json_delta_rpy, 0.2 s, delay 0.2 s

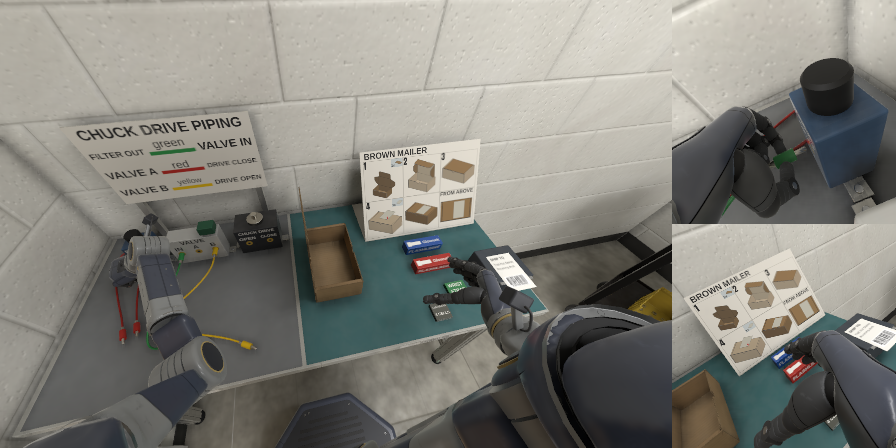R 313 -289 213, 64 47 -61, 60 -80 1, 96, tips 15 -12 123, 21 106 124, 4 106 125, -13 107 122, -28 104 102. L 597 475 37, 31 10 -95, 1 -99 -10, 3, tips 19 -34 106, 19 -58 108, 7 -45 62, -10 -44 56, -22 -42 51. Base. Camera 110 -15 675, 65 -14 -74, -20 -98 0

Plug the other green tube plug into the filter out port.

{"left": {"position": {"x": 2.2, "y": 0.2, "z": -0.5}, "grip": 0.00, "thumb": {"thumb_x": -0.3, "thumb_y": -3.5, "thumb_z": -1.6}, "index": {"index_x": 0.5, "index_y": 2.7, "index_z": -1.6}, "middle": {"middle_x": 0.0, "middle_y": 0.0, "middle_z": 1.1}}}
